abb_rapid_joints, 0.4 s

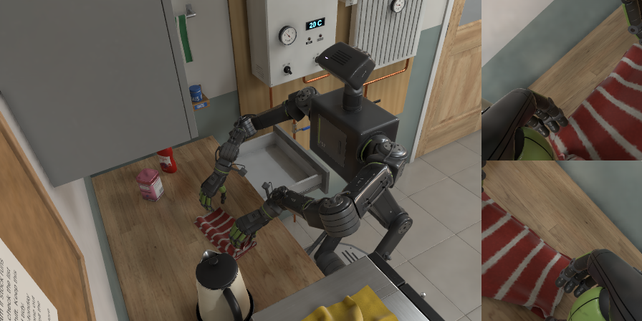R joints 53 39 -54 108 41 -80 41, 522 -143 954, -2 0 -100, 97 24 -2, 39, tips 15 20 124, 21 74 126, 4 74 125, -12 75 122, -28 77 109. L joints 97 27 -121 117 22 -69 110, 509 57 951, 30 -4 -95, -95 11 -31, 46, tips 15 -13 124, 21 -74 126, 4 -74 125, -13 -75 122, -28 -77 109. Torso joints 464. Base. Camera 798 879 2002, -28 -73 -62, -90 43 -9
T_ROB_R: MoveAbsJ [52.5,38.7,-54.0,107.6,41.4,-79.8,40.8], vmax, fine, tool0;
T_ROB_R: g_MoveTo 38.9;
T_ROB_R: Set_thumb [14.9,20.0,124.4];
T_ROB_R: Set_index [21.2,73.9,125.7];
T_ROB_R: Set_middle [4.1,73.9,125.4];
T_ROB_R: Set_ring [-12.5,74.7,121.7];
T_ROB_R: Set_little [-27.6,76.7,109.1];
T_ROB_L: MoveAbsJ [96.7,27.1,-121.4,116.6,21.8,-69.0,110.0], vmax, fine, tool0;
T_ROB_L: g_MoveTo 46.1;
T_ROB_L: Set_thumb [14.5,-13.1,123.9];
T_ROB_L: Set_index [21.1,-74.2,125.6];
T_ROB_L: Set_middle [3.9,-74.4,125.4];
T_ROB_L: Set_ring [-12.8,-74.9,121.9];
T_ROB_L: Set_little [-27.8,-76.5,109.2];
Set_torso [464.1];
Set_base [0.0,0.0,0.0];

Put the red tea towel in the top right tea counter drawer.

T_ROB_R: MoveAbsJ [56.0,38.3,-52.4,108.7,44.5,-84.1,40.6], vmax, fine, tool0;
T_ROB_R: g_MoveTo 39.2;
T_ROB_R: Set_thumb [15.0,19.8,124.5];
T_ROB_R: Set_index [21.1,74.0,125.7];
T_ROB_R: Set_middle [4.1,74.0,125.4];
T_ROB_R: Set_ring [-12.4,74.8,121.7];
T_ROB_R: Set_little [-27.7,76.9,109.1];
T_ROB_L: MoveAbsJ [101.4,27.9,-120.2,118.5,26.9,-68.8,108.1], vmax, fine, tool0;
T_ROB_L: g_MoveTo 39.9;
T_ROB_L: Set_thumb [14.8,-18.9,124.4];
T_ROB_L: Set_index [21.0,-74.2,125.6];
T_ROB_L: Set_middle [4.0,-74.6,125.3];
T_ROB_L: Set_ring [-12.8,-75.0,121.8];
T_ROB_L: Set_little [-27.9,-76.8,109.2];
